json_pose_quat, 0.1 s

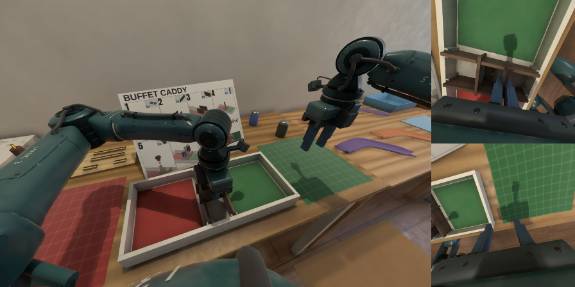R 476 -187 172, 0 0 -100, 50 -87 0, 45. L 340 65 64, 0 -1 -100, -86 -51 0, 5. Base. Camera 114 17 416, 78 16 -61, 20 -98 0
{"right": {"position": [0.476, -0.187, 0.172], "rotation": [0.002, -0.966, -0.259, 0.000], "gripper": 0.045}, "left": {"position": [0.340, 0.065, 0.064], "rotation": [0.002, 0.869, -0.495, 0.002], "gripper": 0.005}, "base": [0.000, 0.000, 0.000]}

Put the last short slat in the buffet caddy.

{"right": {"position": [0.476, -0.187, 0.173], "rotation": [0.001, -0.966, -0.259, 0.000]}, "left": {"position": [0.339, 0.065, 0.060], "gripper": 0.000}}
